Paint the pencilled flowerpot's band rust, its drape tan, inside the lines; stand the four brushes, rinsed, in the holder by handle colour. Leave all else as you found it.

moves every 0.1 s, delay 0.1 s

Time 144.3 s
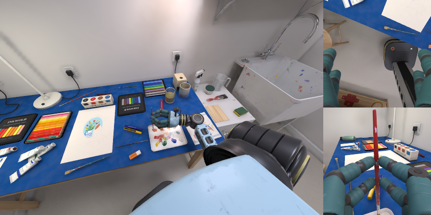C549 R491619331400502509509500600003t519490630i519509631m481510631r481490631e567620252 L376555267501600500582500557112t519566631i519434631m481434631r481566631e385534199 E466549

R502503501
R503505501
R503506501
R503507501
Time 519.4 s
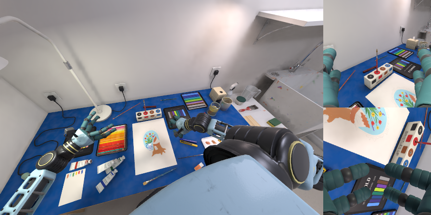C549 R519646333454582535447443563017t519483609i519516609m481516609r481484609e606588269 L429612322555500583583500445112t519566631i519434631m481434631r481566631e401601200 E466549

R515506486487507499500
R515507486487507498500
R514507486487507498500
R514508486488507497500
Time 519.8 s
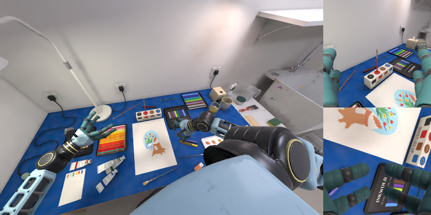C549 R524648329457587525452455575017t519483609i519516609m481516609r481484609e607586268 L429612322555500583583500445112t519566631i519434631m481434631r481566631e401601200 E466549

R514508485488507497500
R514509485489508496500
R513510485489508496500
R513510485490508495500
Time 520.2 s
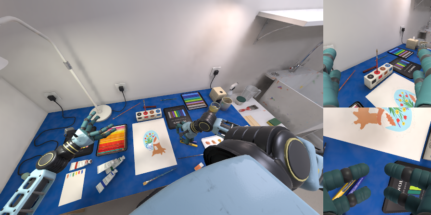C549 R529651324462591516457467584017t519483609i519516609m481516609r481484609e607585266 L429612322555500583583500445112t519566631i519434631m481434631r481566631e401601200 E466549

R513511485490507495500
R513512485491507494500
R513513485491507494500
R513514485492508493500
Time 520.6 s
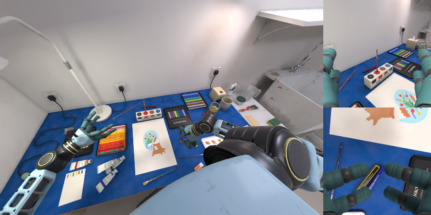C549 R533655319469595509463479591017t519483609i519516609m481516609r481484609e607586265 L429612322555500583583500445112t519566631i519434631m481434631r481566631e401601200 E466549

R513514486493508493500
R513515486494508492500
R513515485494507492500
R514515485495507492500
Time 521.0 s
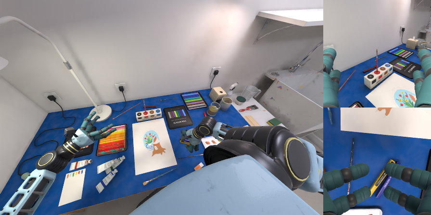C549 R538660315477597504471490595017t519483609i519516609m481516609r481484609e607586264 L429612322555500583584500445112t519566631i519434631m481434631r481566631e401601200 E466549

R514516485495507492500
R515516485496507491500
R516517485497506490500
R515519485499505490500
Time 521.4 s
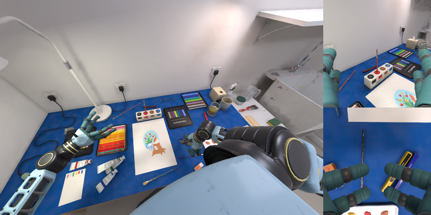C549 R543666310487599500478497597017t519483609i519516609m481516609r481484609e606587263 L429612322555500584584500445112t519566631i519434631m481434631r481566631e401601200 E466549

R514522485499504491500
R512523487500504492500
R509522489500503494500
R507517492500502495500
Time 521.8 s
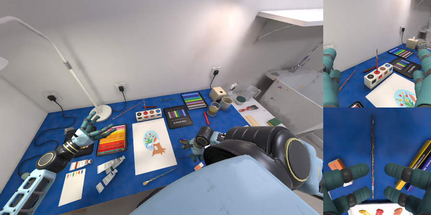C549 R548673306497600499483500599017t519483609i519516609m481516609r481484609e605590261 L429612322555500584584500445112t519566631i519434631m481434631r481566631e401601200 E466549

R504511494
R503506496
R501502498501500499500
hold
